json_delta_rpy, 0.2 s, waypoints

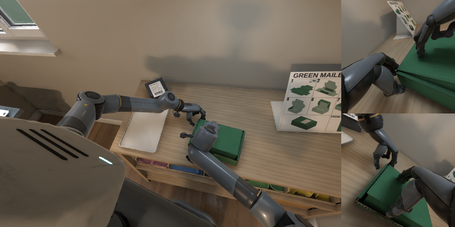R 480 1 877, -1 0 -100, 100 4 -1, 87, tips 16 -7 123, 28 95 125, 6 97 124, -13 41 64. L 568 88 831, -19 -32 -93, -79 62 -5, 37, tips 16 -20 123, 26 -74 125, 6 -73 124, -13 -40 67. Base. Camera 112 -113 1649, 45 36 -82, 44 -89 -15

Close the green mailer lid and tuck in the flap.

{"right": {"position": {"x": -1.4, "y": 0.0, "z": -3.9}, "rotation": {"roll": -0.2, "pitch": 9.5, "yaw": 0.5}, "grip": 0.85, "thumb": {"thumb_x": 0.2, "thumb_y": 5.1, "thumb_z": 1.1}, "index": {"index_x": -0.1, "index_y": 0.2, "index_z": 0.0}, "middle": {"middle_x": 0.0, "middle_y": -2.2, "middle_z": 1.1}, "ring": {"ring_x": 0.0, "ring_y": 0.0, "ring_z": 0.4}}, "left": {"position": {"x": -0.9, "y": -0.5, "z": -1.0}, "rotation": {"roll": -0.1, "pitch": 0.2, "yaw": -0.3}, "grip": 0.37, "thumb": {"thumb_x": 0.1, "thumb_y": 0.0, "thumb_z": 0.0}, "index": {"index_x": 0.0, "index_y": 3.9, "index_z": -0.6}, "ring": {"ring_x": 0.0, "ring_y": 0.0, "ring_z": 0.1}}}
